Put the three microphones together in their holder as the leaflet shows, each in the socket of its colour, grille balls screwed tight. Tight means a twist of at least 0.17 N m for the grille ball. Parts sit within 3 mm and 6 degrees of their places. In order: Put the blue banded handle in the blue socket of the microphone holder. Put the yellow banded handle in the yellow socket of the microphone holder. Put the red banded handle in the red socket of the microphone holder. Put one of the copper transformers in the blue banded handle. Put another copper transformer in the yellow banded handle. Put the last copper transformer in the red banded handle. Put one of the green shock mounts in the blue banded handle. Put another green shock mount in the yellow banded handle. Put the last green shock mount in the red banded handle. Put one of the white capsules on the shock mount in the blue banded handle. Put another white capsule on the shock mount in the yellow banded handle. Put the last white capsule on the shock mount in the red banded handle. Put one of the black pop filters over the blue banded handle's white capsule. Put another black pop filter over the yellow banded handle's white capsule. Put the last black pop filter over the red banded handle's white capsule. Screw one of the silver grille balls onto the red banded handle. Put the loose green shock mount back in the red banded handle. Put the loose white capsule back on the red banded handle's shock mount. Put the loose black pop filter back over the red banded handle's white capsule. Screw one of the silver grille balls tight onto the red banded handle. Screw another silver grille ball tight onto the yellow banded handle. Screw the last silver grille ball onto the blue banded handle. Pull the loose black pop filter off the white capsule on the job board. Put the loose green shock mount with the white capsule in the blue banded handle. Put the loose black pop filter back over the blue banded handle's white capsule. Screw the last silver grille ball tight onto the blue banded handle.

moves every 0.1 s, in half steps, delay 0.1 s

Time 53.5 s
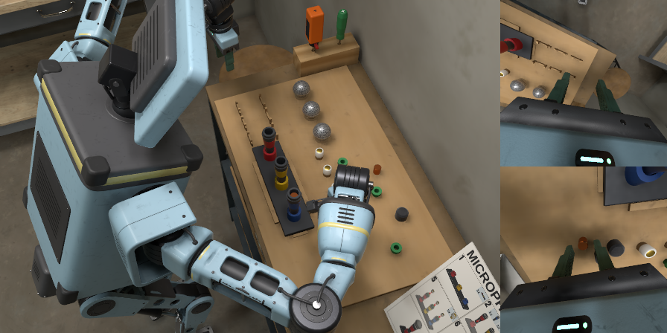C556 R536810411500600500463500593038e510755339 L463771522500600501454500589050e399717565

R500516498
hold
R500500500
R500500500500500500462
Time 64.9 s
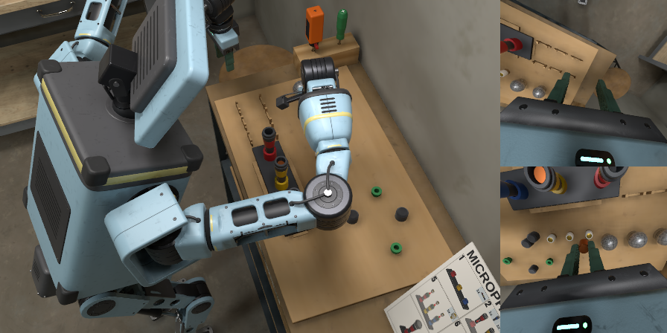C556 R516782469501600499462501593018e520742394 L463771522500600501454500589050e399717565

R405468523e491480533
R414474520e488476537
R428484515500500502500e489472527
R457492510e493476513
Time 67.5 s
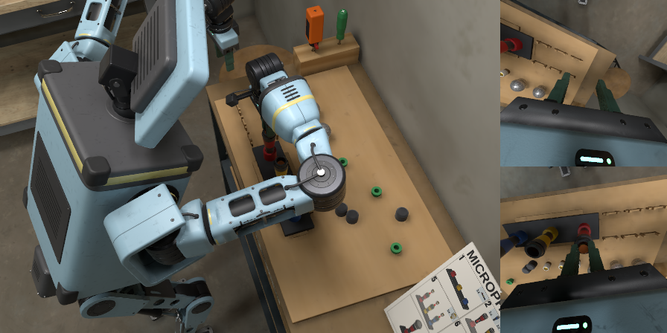C556 R491785472500600499462501593029e518739401 L463771522500600501454500589050e399717565

hold
hold
hold
R511490489500500500507
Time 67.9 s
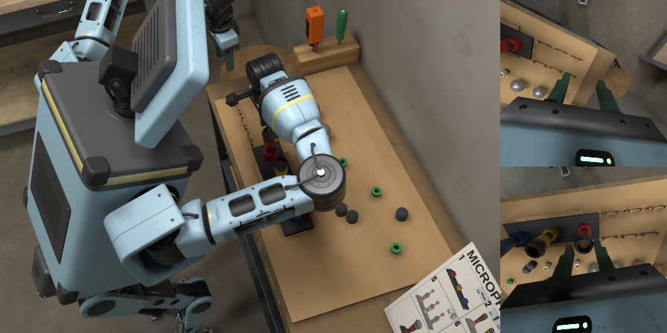C556 R491784472500600499462501593038e518739401 L463771522500600501454500589050e399717565

R524480476
R547490454
R564506438
R573514431e510510415
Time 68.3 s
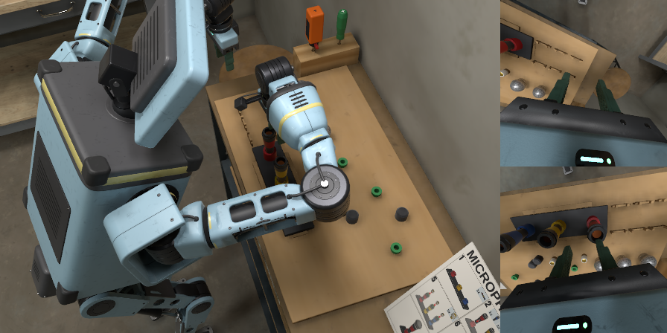C556 R501783463500600500462500593045e520739390 L463771522500600500454500589050e399717565

R573514431
R573516429
R573518429
R575512429
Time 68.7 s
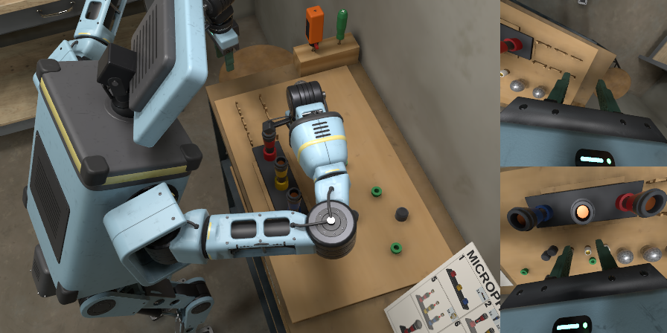C556 R517786447500600500462500593045e521742372 L463771522500600500454500589050e399716565

R575514431
R575514431
R573514431e486502438
R573514429
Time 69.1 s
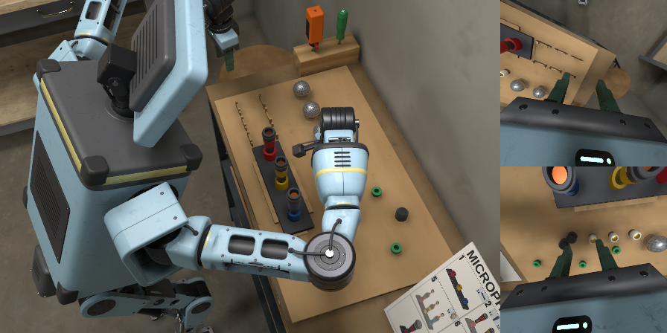C556 R533789432500600500462500593045e518745357 L463771522500600500454500589050e399717565

R573514429
R575514431
R575514431
R573514431
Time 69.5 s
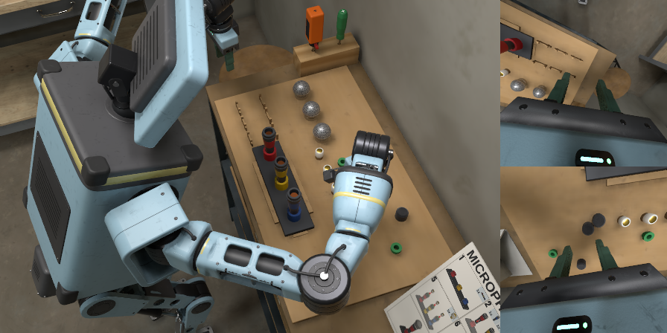C556 R549792416500600500462500593045e515747348 L463771522500600501454500589050e399717565

R573516429
R569524432
R562536442e495506489
R542550460
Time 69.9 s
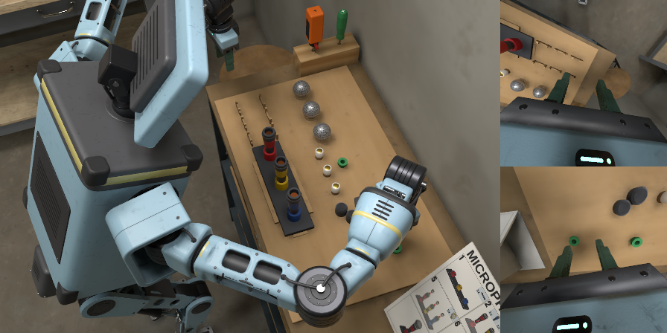C556 R564798402500600500462500593045e513749345 L463771522500600501454500589050e399717565

R522554480
R507542493
R502520500
R500508500
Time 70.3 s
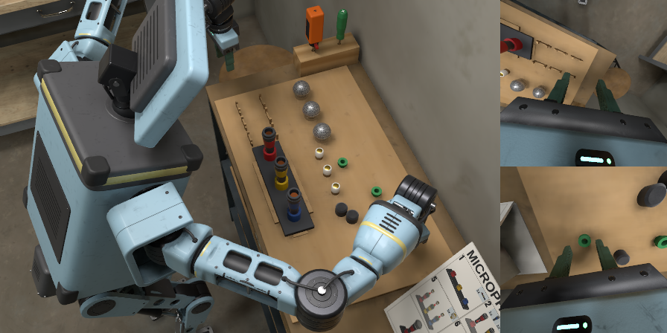C556 R567806399500600500463500593045e513752344 L463771522500600501454500589050e399717565

R500504500
R500502500
hold
hold
R500512502
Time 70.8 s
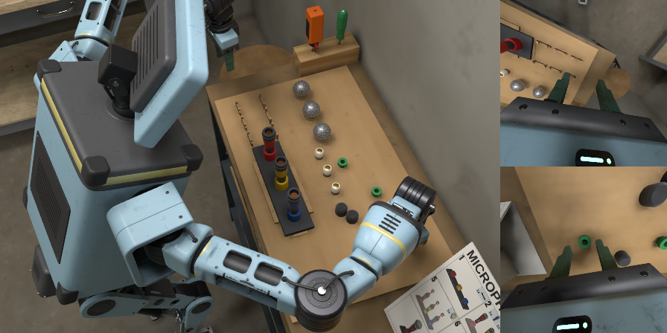C556 R567807399500600500463500593045e513752344 L463771522500600501454500589050e399717565

R498524504
R498530502
R500528500
R500516500
